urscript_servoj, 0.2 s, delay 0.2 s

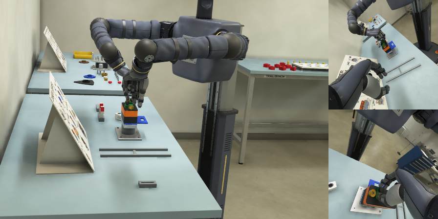R joints 92 28 -102 100 127 -68 -79, 397 -26 1010, 0 0 -100, -76 65 0, 14, tips 15 32 124, 24 61 126, 6 61 126, -10 40 66, -22 39 60. L joints 100 42 -105 56 138 -92 -98, 581 291 1088, 0 0 -100, 34 94 0, 26, tips 14 -26 124, 24 -67 125, 6 -67 125, -10 -40 66, -22 -39 60. Torso joints 759. Base. Camera 1465 1550 1490, -60 -76 -27, -79 60 8
servoj([1.5996, 0.4969, -1.7773, 1.7413, 2.2146, -1.1873, -1.3853]) # right
rq_move(217) # right
set_thumb([0.015, 0.032, 0.124]) # right
set_index([0.024, 0.061, 0.126]) # right
set_middle([0.006, 0.061, 0.126]) # right
set_ring([-0.010, 0.040, 0.066]) # right
set_little([-0.022, 0.039, 0.060]) # right
servoj([1.7393, 0.7381, -1.8407, 0.9817, 2.4017, -1.5983, -1.7112]) # left
rq_move(186) # left
set_thumb([0.014, -0.026, 0.124]) # left
set_index([0.024, -0.067, 0.125]) # left
set_middle([0.006, -0.067, 0.125]) # left
set_ring([-0.010, -0.040, 0.066]) # left
set_little([-0.022, -0.039, 0.060]) # left
set_torso([0.759])
set_base([0.000, 0.000, 0.0000])

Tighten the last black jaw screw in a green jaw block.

servoj([1.6028, 0.5143, -1.7826, 1.7612, 2.2000, -1.1514, -1.3332]) # right
rq_move(228) # right
set_thumb([0.015, 0.038, 0.124]) # right
set_index([0.024, 0.062, 0.126]) # right
set_middle([0.006, 0.062, 0.126]) # right
set_little([-0.021, 0.039, 0.060]) # right
servoj([1.7397, 0.7380, -1.8407, 0.9828, 2.4016, -1.5978, -1.7102]) # left
rq_move(185) # left
set_little([-0.021, -0.039, 0.060]) # left
